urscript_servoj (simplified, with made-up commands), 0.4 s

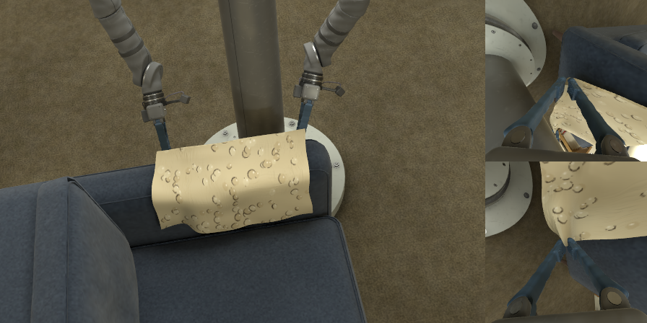R joints -2 30 -79 53 -92 -36 71, 227 -221 387, 61 33 -72, 66 28 69, 3. L joints -21 11 -62 41 -88 -58 92, 76 146 384, 71 -7 -70, 69 29 67, 2. Camera 1407 499 2091, -56 -23 -79, -27 96 -9
right: servoj([-0.0267, 0.5267, -1.3821, 0.9214, -1.6136, -0.6196, 1.2474])
right: rq_move(249)
left: servoj([-0.3714, 0.1842, -1.0773, 0.7147, -1.5323, -1.0124, 1.6017])
left: rq_move(250)

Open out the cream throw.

right: servoj([-0.0263, 0.5346, -1.3757, 0.9389, -1.6046, -0.6099, 1.2283])
right: rq_move(191)
left: servoj([-0.3683, 0.1705, -1.0737, 0.6958, -1.5172, -0.9848, 1.5922])
left: rq_move(190)
